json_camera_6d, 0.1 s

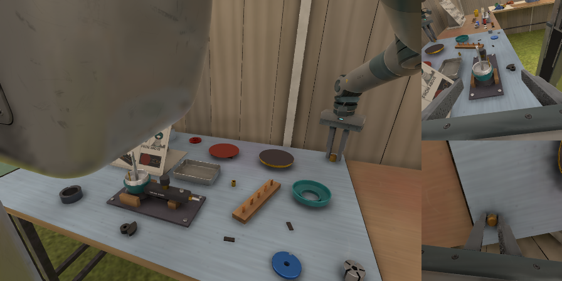R 459 57 829, 3 91 41, -73 -26 63, 25. L -342 49 633, 85 50 -16, -39 40 -83, 128. Base. Camera 431, -2 -91 -42
{"right": {"position": [0.459, 0.057, 0.829], "rotation": [-0.679, 0.322, -0.660, -0.734, -0.262, 0.627], "gripper": 0.025}, "left": {"position": [-0.342, 0.049, 0.633], "rotation": [0.354, -0.771, -0.530, -0.385, 0.396, -0.833], "gripper": 0.128}, "base": [0.000, 0.000, 0.000]}

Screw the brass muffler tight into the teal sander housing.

{"right": {"position": [0.459, 0.057, 0.830], "rotation": [-0.679, 0.325, -0.659, -0.734, -0.268, 0.624], "gripper": 0.021}, "left": {"position": [-0.342, 0.049, 0.633], "rotation": [0.354, -0.770, -0.530, -0.385, 0.396, -0.833], "gripper": 0.128}, "base": [0.000, 0.000, 0.000]}
